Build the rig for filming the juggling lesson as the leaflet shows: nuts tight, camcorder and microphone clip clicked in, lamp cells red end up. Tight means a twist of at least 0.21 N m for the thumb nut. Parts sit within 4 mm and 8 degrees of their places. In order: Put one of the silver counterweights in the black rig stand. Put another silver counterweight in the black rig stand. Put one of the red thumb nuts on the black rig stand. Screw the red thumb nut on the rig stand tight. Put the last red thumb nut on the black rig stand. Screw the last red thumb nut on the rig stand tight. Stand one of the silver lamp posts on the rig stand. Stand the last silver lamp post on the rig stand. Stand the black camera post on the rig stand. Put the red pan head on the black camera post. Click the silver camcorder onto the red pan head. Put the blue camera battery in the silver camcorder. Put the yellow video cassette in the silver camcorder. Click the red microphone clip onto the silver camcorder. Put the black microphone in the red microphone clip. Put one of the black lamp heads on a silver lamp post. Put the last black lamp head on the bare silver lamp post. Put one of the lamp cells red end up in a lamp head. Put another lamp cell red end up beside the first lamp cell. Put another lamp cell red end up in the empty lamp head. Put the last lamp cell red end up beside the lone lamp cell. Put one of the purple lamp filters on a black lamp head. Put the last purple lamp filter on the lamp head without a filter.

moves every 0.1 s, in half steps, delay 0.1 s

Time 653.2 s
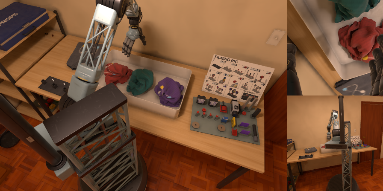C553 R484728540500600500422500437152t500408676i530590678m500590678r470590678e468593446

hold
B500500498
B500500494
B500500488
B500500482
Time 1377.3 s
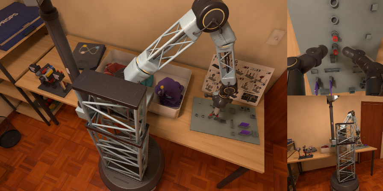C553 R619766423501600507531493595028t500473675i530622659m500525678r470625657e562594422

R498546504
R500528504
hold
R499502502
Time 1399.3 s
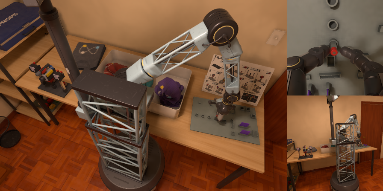C553 R630781422502600506531493595018t500478676i530624657m500520678r470623658e577609420

Rt500506500m500495500
Rt500502499m500499499
Rt500504498i500499501m500494497r500500499
Rt500507496i500493506m500489495r500497503
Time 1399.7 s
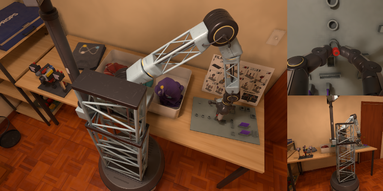C553 R630781422502600506531493595011t500483677i530624657m500517679r470623658e577609420

Rt500509496m500486494r500493506
Ri500492506m500486495r500492506
Ri500492506r500492506
Ri500492506r500493505
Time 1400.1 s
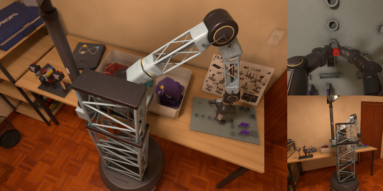C553 R630781422502600506531494595009t500484676i530617663m500516677r470616664e577609420

Ri500492505r500493505
Ri500492505r500494504
Ri500492505r500497502
Ri500492505
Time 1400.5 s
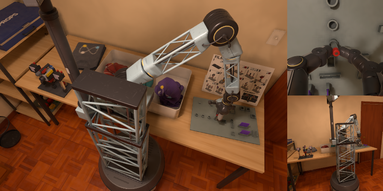C553 R630781422502600506531494595009t500484676i530607670m500516678r470607671e577609420

hold
hold
hold
hold
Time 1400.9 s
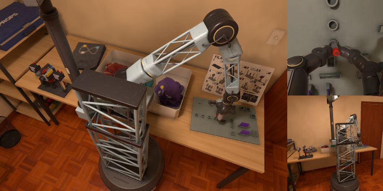C553 R630781422502600506531493595009t500484676i530600675m500516678r470606671e577609420

R501498498
R501496498
R499492497
R498486499
R498482499
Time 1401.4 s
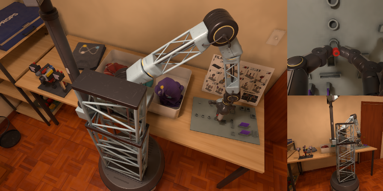C553 R630780422502600506531493595009t500484676i530599675m500516678r470606671e576608420

R500478500
R500472500
R500466500
R497468501
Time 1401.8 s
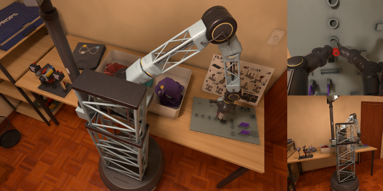C553 R630776422502600506531493595009t500484676i530599675m500516678r470606671e574605420

R497478501
R499490502
hold
hold
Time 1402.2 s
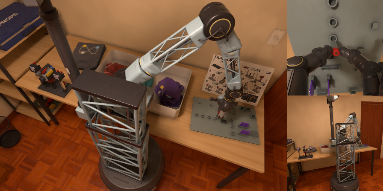C553 R630771422502600506531493595009t500484676i530599675m500516678r470606671e571602421

hold
R500488500
R500472500
R498452499
R498436499e463460509
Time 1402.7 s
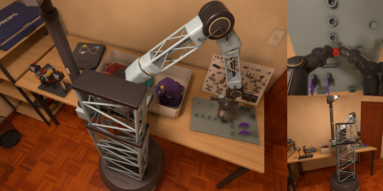C553 R630769422502600506531493595009t500484676i530599675m500516678r470606671e569600421

R501414498
R502396501
R495376511
R481364531
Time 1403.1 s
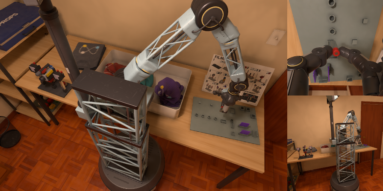C553 R630752422503600506531493595009t500484676i530599675m500516678r470606671e559590422

R453364566501492503500
R428376599501482503500
R402408635500464500500
R384444659500450500500
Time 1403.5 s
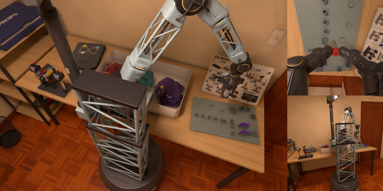C553 R622725433502600507525492596009t500484676i530599675m500516678r470606671e537576425

R370474664501444503500
R364486654501442503500
R351492644501440503500
R340494636502440501500
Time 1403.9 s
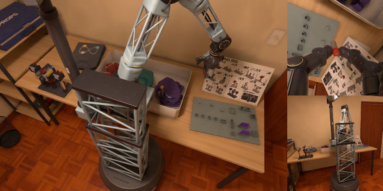C553 R597717465500600507489493599009t500484676i530599675m500516678r470606671e519568429

R330496629504442502500
R325496620503442504500
R319498611503442504500
R314500602503442504500
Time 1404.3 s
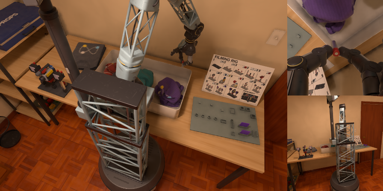C553 R564716492497600507450492586008t500484676i530599675m500515678r470606671e506565431

R312500592503442504500
R312500583503440504500
R306500580503440504500
R298502579502442505500
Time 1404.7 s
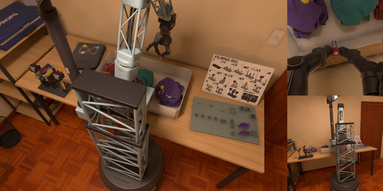C553 R526716511494600506419492558008t500484676i530599675m500515678r470606671e496564434

R295502571502442505500
R299504559502442505500
R298502547502442505500
R294500541500440504500
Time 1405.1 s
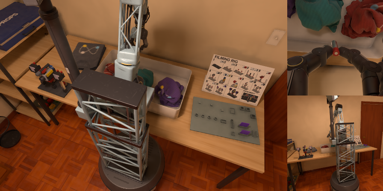C553 R485716525491600503403491521008t500484676i530599675m500515678r470606671e491565442

R293502534500440504500
R294502523502442505500
R295504506502442505500
R296504491500442504500
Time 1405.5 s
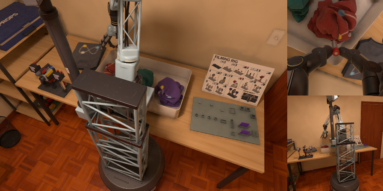C553 R444716532490599498403490480008t500484676i530599675m500515678r470606671e486569456

R296506482500444504500
R298504481500446504500
R301502476500446504500e423546572
R301500471500444504500
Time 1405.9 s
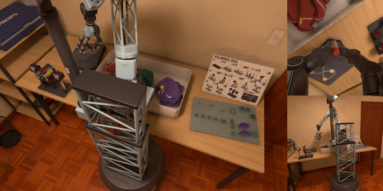C553 R403717530490599494418488444008t500484676i530599675m500515678r470606671e475576471

R298500468500442504500
R298502468500442504500
R304504470501454503500
R313502470501468503500
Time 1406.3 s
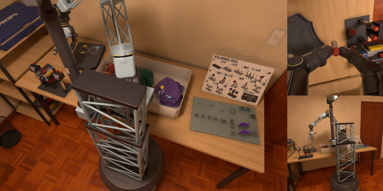C553 R362717524492599489448486416008t500484676i530599675m500515678r470606671e455589486

R323500471501480503500
R335502470
R348504470
R366502469
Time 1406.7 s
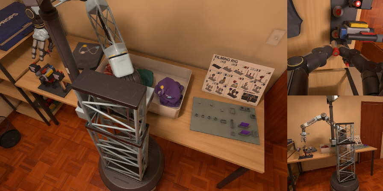C553 R325718518494599487463486408008t500484676i530599675m500515678r470606671e430605493

R398512478
R434534486
R467548495
R489544499
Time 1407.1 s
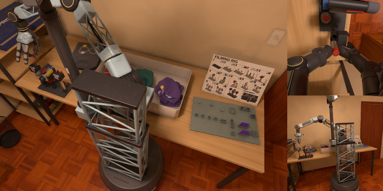C553 R302721513494599487463486408008t500484676i530599675m500515678r470606671e412616491

R501528503
hold
hold
hold
